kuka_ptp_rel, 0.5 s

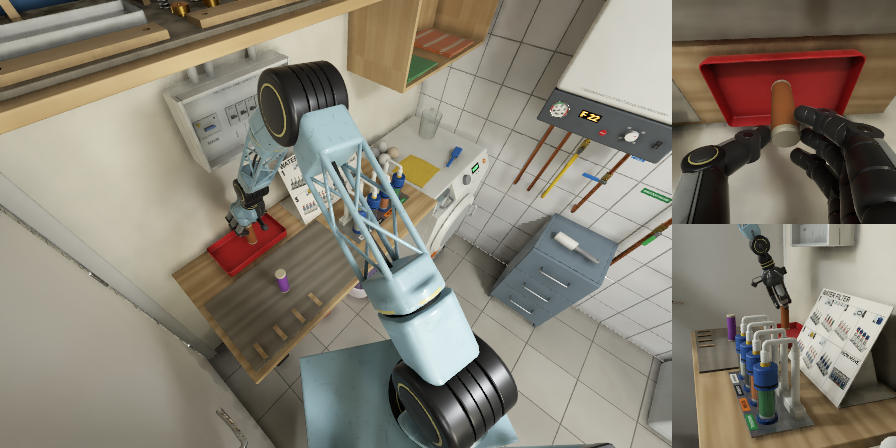R joints -21 54 9 96 -4 9 -91, 761 396 175, 29 26 -92, -52 85 8, 34, tips 0 -28 175, 30 20 176, 0 30 178, -30 20 176. Torso joints 780. Camera 13 189 1045, 61 -12 -78, -19 -98 0

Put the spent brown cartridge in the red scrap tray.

PTP_REL {A1 -0.19, A2 3.52, A3 -0.30, A4 -0.89, A5 -0.77, A6 -3.00, A7 0.35}
GRIP(19.2)
